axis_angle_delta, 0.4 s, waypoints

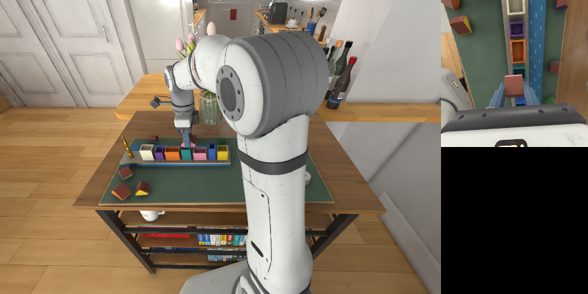R 528 107 128, 0 1 -100, 97 -24 0, 36. Base. Head -15 42. Camera 4 128 553, 72 -19 -67, -26 -97 0

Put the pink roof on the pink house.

position: 0.4 -3.8 -2.6; rotation: -0.10 0.10 -0.99 1.0; gripper: 2.6
base: 0.0 0.0 0.0
